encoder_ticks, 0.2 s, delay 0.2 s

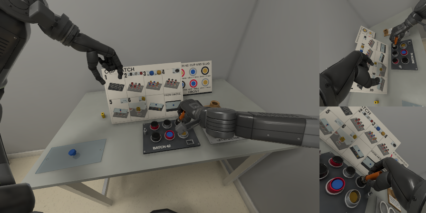R joints 108 28 -101 117 -145 55 -102, 519 43 98, 34 19 -92, 76 52 39, 13, tips 16 31 124, 24 59 125, 6 60 125, -10 43 56, -22 42 51. L joints 122 68 -70 102 107 -91 7, 438 301 302, 0 -1 -100, -82 57 0, 28, tips 15 -17 124, 15 -77 126, 6 -43 74, -10 -40 66, -21 -39 60. Torso joints 190. Base. Camera 155 28 461, 72 25 -65, 29 -96 -4
3280,2368,898,3379,395,2674,889,13,16,31,124,24,59,125,6,60,125,-10,43,56,-22,42,51,3442,2822,1255,3214,3260,1007,2130,28,15,-17,124,15,-77,126,6,-43,74,-10,-40,66,-21,-39,60,190,0,0,2048

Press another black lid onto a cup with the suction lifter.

3313,2382,900,3397,415,2681,902,0,18,54,116,22,47,121,6,48,120,-11,43,56,-22,42,51,3442,2823,1255,3215,3260,1007,2131,28,15,-17,124,15,-76,126,6,-43,74,-10,-40,66,-21,-39,60,190,0,0,2048
